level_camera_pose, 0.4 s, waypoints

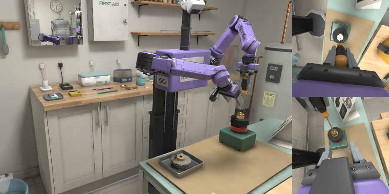R 459 349 1131, 58 71 40, 57 0 -82, 60. L 545 290 1231, 1 100 0, 61 -1 -79, 30. Base. Camera 657, 1 29 96, 100 -2 0
R615587533558571540557500418060 L636573558501600500561499421030 B500500500

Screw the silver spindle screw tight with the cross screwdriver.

L636574558501600500561499421021
